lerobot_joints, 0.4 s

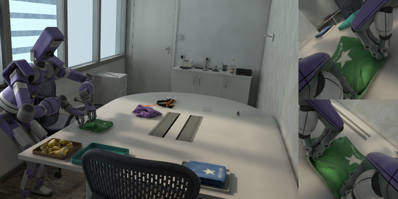R joints 76 38 -75 127 8 -80 69, 464 -36 18, 17 4 -98, 96 23 18, 0, tips 15 42 126, 22 51 126, 4 47 126, -12 47 122. L joints 91 53 -87 121 27 -45 50, 484 74 17, 14 -11 -98, -79 59 -18, 0, tips 13 -40 124, 19 -50 126, 4 -50 125, -13 -47 121. Torso joints 332. Base. Camera 1519 -1871 782, -28 93 -26, 95 30 6
{"right_j1.pos": 76.0, "right_j2.pos": 38.1, "right_j3.pos": -75.2, "right_j4.pos": 126.9, "right_j5.pos": 7.9, "right_j6.pos": -79.6, "right_j7.pos": 69.0, "right_grip.pos": 0, "right_thumb_x.pos": 15.0, "right_thumb_y.pos": 41.8, "right_thumb_z.pos": 125.9, "right_index_x.pos": 22.0, "right_index_y.pos": 50.6, "right_index_z.pos": 125.5, "right_middle_x.pos": 3.8, "right_middle_y.pos": 47.3, "right_middle_z.pos": 125.6, "right_ring_x.pos": -12.4, "right_ring_y.pos": 47.0, "right_ring_z.pos": 121.5, "left_j1.pos": 91.4, "left_j2.pos": 53.2, "left_j3.pos": -86.9, "left_j4.pos": 121.5, "left_j5.pos": 27.3, "left_j6.pos": -44.6, "left_j7.pos": 50.4, "left_grip.pos": 0, "left_thumb_x.pos": 12.8, "left_thumb_y.pos": -40.4, "left_thumb_z.pos": 124.4, "left_index_x.pos": 18.9, "left_index_y.pos": -50.4, "left_index_z.pos": 125.5, "left_middle_x.pos": 4.4, "left_middle_y.pos": -49.6, "left_middle_z.pos": 125.4, "left_ring_x.pos": -12.6, "left_ring_y.pos": -46.8, "left_ring_z.pos": 121.4, "t1.pos": 332.2, "forward.pos": 0.0, "left.pos": 0.0, "turn_left.pos": 0.0}

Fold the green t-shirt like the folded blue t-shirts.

{"right_j1.pos": 75.7, "right_j2.pos": 38.5, "right_j3.pos": -75.1, "right_j4.pos": 127.7, "right_j5.pos": 6.9, "right_j6.pos": -79.6, "right_j7.pos": 69.2, "right_grip.pos": 0, "right_thumb_x.pos": 18.0, "right_thumb_y.pos": 68.8, "right_thumb_z.pos": 114.5, "right_index_x.pos": 19.0, "right_index_y.pos": 35.2, "right_index_z.pos": 118.8, "right_middle_x.pos": 4.7, "right_middle_y.pos": 40.7, "right_middle_z.pos": 122.1, "right_ring_x.pos": -12.3, "right_ring_y.pos": 46.5, "right_ring_z.pos": 121.4, "left_j1.pos": 91.1, "left_j2.pos": 53.9, "left_j3.pos": -86.5, "left_j4.pos": 122.2, "left_j5.pos": 26.7, "left_j6.pos": -44.2, "left_j7.pos": 50.6, "left_grip.pos": 0, "left_thumb_x.pos": 17.8, "left_thumb_y.pos": -64.5, "left_thumb_z.pos": 113.9, "left_index_x.pos": 19.5, "left_index_y.pos": -35.4, "left_index_z.pos": 119.2, "left_middle_x.pos": 4.8, "left_middle_y.pos": -42.7, "left_middle_z.pos": 122.0, "left_ring_x.pos": -12.6, "left_ring_y.pos": -47.2, "left_ring_z.pos": 121.6, "t1.pos": 332.1, "forward.pos": -0.1, "left.pos": 0.0, "turn_left.pos": 0.0}
